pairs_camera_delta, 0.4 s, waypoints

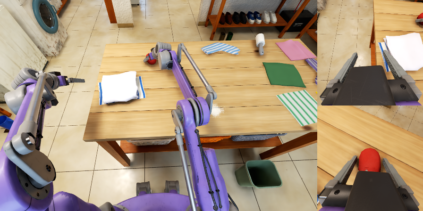R -53 -316 971, -32 -11 94, 89 -39 25, 80. L -420 -115 714, 4 -15 99, 99 -15 -6, 80. Camera 670, 0 -54 -84

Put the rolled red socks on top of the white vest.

R: position x=+0 y=+0 z=+0 grip=-42 | L: position x=+0 y=+0 z=+0
